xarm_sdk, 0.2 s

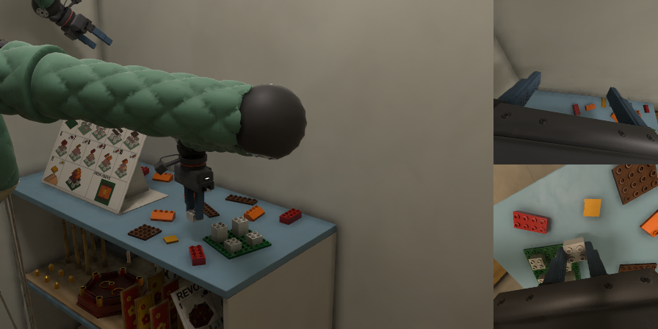R 513 -303 83, -1 1 -100, 13 99 1, 30. L 705 379 440, 75 -18 -64, -8 -98 18, 110. Base. Camera -312 -1281 643, 68 66 -32, 69 -72 -1
right.set_servo_cartesian([513.2, -303.3, 83.1, 179.6, -0.5, 172.3])
right.set_gripper_position(235)
left.set_servo_cartesian([704.8, 379.1, 440.0, 164.3, -48.6, 7.2])
left.set_gripper_position(850)
base.move(0.0, 0.0, 0.0)

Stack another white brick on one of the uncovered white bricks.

right.set_servo_cartesian([527.1, -359.7, 85.6, 180.0, 0.0, 169.8])
right.set_gripper_position(0)
left.set_servo_cartesian([705.0, 379.3, 439.9, 164.3, -48.6, 7.2])
base.move(0.1, 0.0, 0.0)
